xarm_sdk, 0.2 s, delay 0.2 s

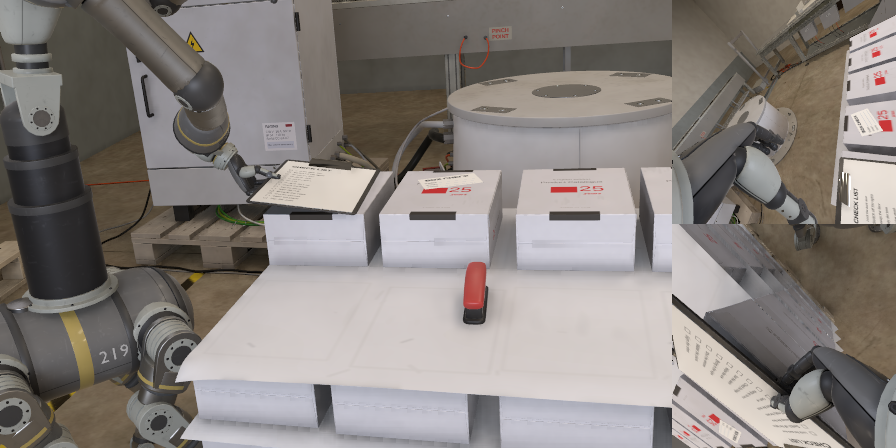R 484 -115 740, 70 -72 -2, -1 2 -100, 0, tips 13 31 104, 18 41 105, 5 42 104, -11 42 102, -23 41 91. L 590 -95 1122, -1 0 -100, -100 0 1, 81, tips 13 10 103, 18 -89 104, 3 -89 105, -11 -90 102, -24 -88 86. Camera -294 -1655 1222, 48 81 -33, 84 -54 -9
right.set_servo_cartesian([483.9, -115.1, 740.1, -91.4, 0.3, -135.9])
right.set_gripper_position(0)
right.move_thumb(12.8, 30.7, 103.7)
right.move_index(17.7, 41.3, 104.8)
right.move_middle(5.3, 41.8, 104.3)
right.move_ring(-11.3, 41.6, 102.1)
right.move_little(-22.9, 41.1, 91.4)
left.set_servo_cartesian([590.3, -94.5, 1122.2, 179.7, -0.1, -90.1])
left.set_gripper_position(850)
left.move_thumb(12.6, 10.3, 103.3)
left.move_index(17.7, -89.0, 104.3)
left.move_middle(3.3, -89.5, 105.3)
left.move_ring(-10.5, -90.1, 102.1)
left.move_little(-23.6, -87.9, 85.7)

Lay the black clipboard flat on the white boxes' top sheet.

right.set_servo_cartesian([483.1, -117.1, 756.4, -88.8, 0.4, -135.8])
right.move_thumb(17.6, 63.2, 85.0)
right.move_index(15.7, 22.7, 94.5)
right.move_middle(4.5, 33.5, 99.9)
right.move_ring(-9.6, 36.3, 99.5)
right.move_little(-21.7, 40.7, 91.0)
left.set_servo_cartesian([590.3, -94.4, 1122.2, 179.7, 0.0, -90.0])
